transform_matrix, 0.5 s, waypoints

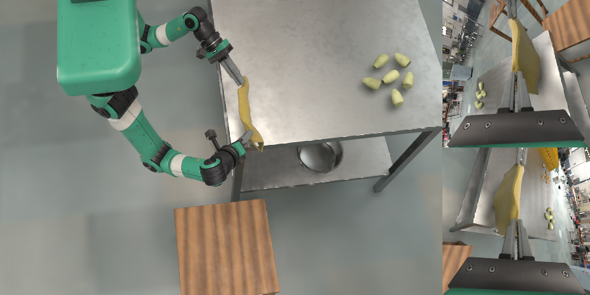R 360 -221 947, 53 66 -54, 72 -1 69, 4. L 363 -29 947, 51 -67 -54, -72 1 -69, 4. Base. Camera 186 -838 2316, 6 39 -92, 99 -13 1
right matrix: -0.451 0.721 0.527 0.360 0.754 -0.008 0.656 -0.221 0.477 0.693 -0.540 0.947; gripper: 0.004
left matrix: -0.468 -0.724 0.508 0.363 -0.741 0.008 -0.672 -0.029 0.482 -0.690 -0.540 0.947; gripper: 0.004
base: 0.000 0.000 0.000

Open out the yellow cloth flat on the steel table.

right matrix: -0.452 0.719 0.528 0.360 0.755 -0.008 0.656 -0.221 0.476 0.695 -0.539 0.947; gripper: 0.000
left matrix: -0.469 -0.722 0.509 0.363 -0.741 0.007 -0.672 -0.029 0.481 -0.692 -0.538 0.947; gripper: 0.000
base: -0.036 0.000 -0.004
